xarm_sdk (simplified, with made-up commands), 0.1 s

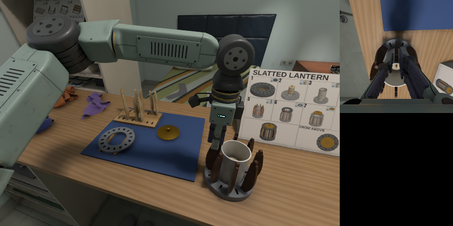R 575 -381 936, 0 0 -100, 99 -14 0, 13. Base. Camera 232 -313 1265, 81 16 -57, 17 -98 -2
arm.set_servo_cartesian([574.9, -380.7, 935.9, -179.9, 0.0, 81.7])
arm.set_gripper_position(94)
base.move(0.0, 0.0, 0.0)

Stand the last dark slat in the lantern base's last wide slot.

arm.set_servo_cartesian([577.2, -377.9, 957.4, -179.9, 0.1, 81.7])
arm.set_gripper_position(95)
base.move(-0.2, 0.0, 0.0)
